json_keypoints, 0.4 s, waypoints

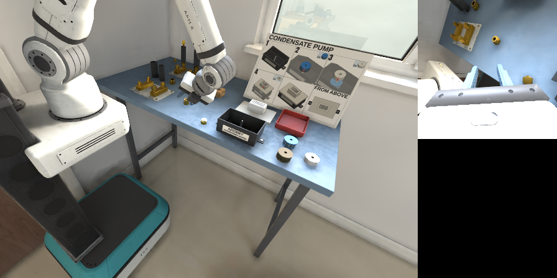R 313 -245 887, 26 67 -69, 50 -71 -50, 44. Camera -177 -624 1222, 67 36 -64, 54 -84 9
{"arm": {"points": [282.0, -325.2, 970.2, 297.4, -222.0, 903.0, 328.9, -267.1, 871.0]}}

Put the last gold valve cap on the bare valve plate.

{"arm": {"points": [293.8, -326.8, 979.7, 284.1, -241.2, 890.9, 333.7, -273.3, 875.5]}}
